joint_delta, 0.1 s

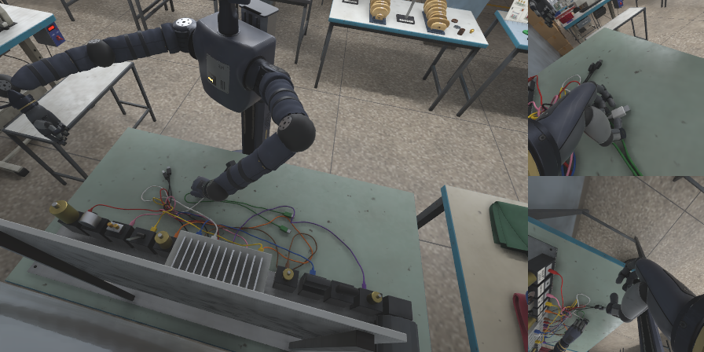R joints 86 29 -80 28 -67 99 -102, 656 -242 154, -24 91 -34, 9 -33 -94, 10, tips 18 29 107, 18 65 108, 6 43 74, -10 41 66, -22 40 59. L joints -64 131 25 107 -18 33 99, 402 213 5, -25 -6 -97, -21 98 -1, 14, tips 17 -27 107, 17 -67 107, 6 -44 74, -10 -40 66, -22 -39 59. Torso joints 651. Base. Camera 684 677 862, -46 -34 -82, -65 76 5

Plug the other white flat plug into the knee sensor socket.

R500500500501500500501500t500500499i500501500m500500500r500500500l500500500 L494500502497501498497499t499500501i500500500m500500500r500500500l500500499
